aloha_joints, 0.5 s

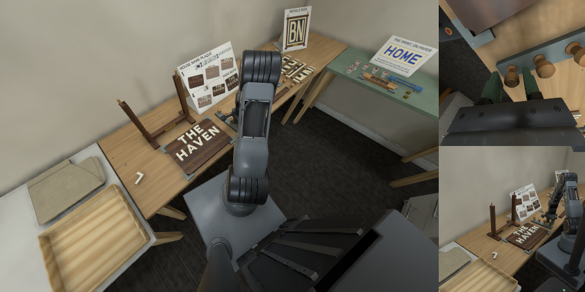R joints 36 40 110 0 31 -126, 407 -250 805, -1 1 -100, 100 -1 -1, 39. Torso joints 486. Base. Head -31 60. Camera -3 132 1497, 43 -26 -87, -52 -86 0
[0.625, 0.701, 1.916, 0.005, 0.532, -2.193, 0.42, 0.486, 0.000, 0.000, 0.000, -0.544, 1.048]

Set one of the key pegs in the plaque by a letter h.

[0.625, 0.702, 1.916, 0.005, 0.533, -2.193, 0.00, 0.486, 0.000, 0.000, 0.000, -0.544, 1.048]
